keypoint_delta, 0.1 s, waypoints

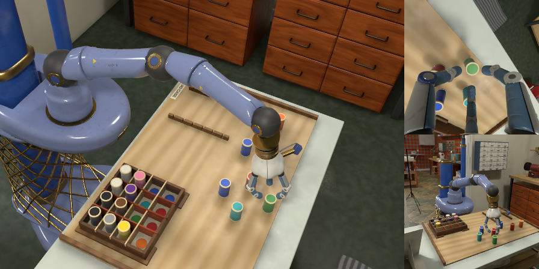R 250 1073 746, 19 98 -11, -12 -9 -99, 44, tips 0 -30 146, 26 15 147, -26 15 146. Base. Camera 1172, 4 75 66, 100 -6 0

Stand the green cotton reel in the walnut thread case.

R504502497503499496505500505t500501500i500500500m500500500 B500499500
